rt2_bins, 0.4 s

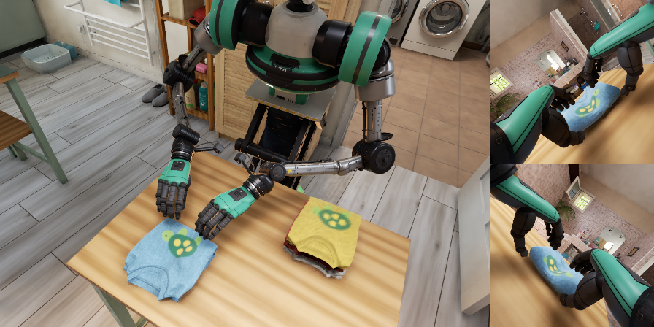R 538 -92 61, 52 22 -82, 76 32 57, 56, tips 15 12 125, 21 83 125, 4 83 125, -13 84 121, -28 85 109. L 545 12 63, 51 -22 -83, -77 33 -55, 57, tips 15 -10 124, 21 -83 126, 4 -83 125, -12 -83 122, -27 -85 109. Base. Camera 922 263 745, -65 -29 -70, -46 89 6

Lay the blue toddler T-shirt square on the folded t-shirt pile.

0 135 126 113 133 117 127 132 128 131 128 128 125 128 128 127 128 128 127 128 128 126 128 136 131 114 123 116 128 139 128 123 128 128 131 128 128 130 128 128 129 128 128 129 128 128 128 128
